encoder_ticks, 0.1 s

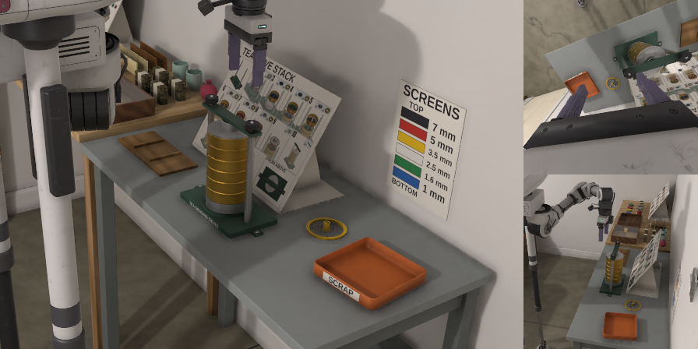R joints -66 107 63 122 60 102 124, 587 -2 392, -1 -1 -100, 14 99 -1, 88. Torso joints 682. Base. Camera -329 -1234 959, 55 70 -46, 80 -60 5
1297,3262,2764,3440,2732,3209,3460,88,682,0,0,2048

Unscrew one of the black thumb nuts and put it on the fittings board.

1283,3238,2835,3434,2802,3175,3567,88,682,0,0,2048
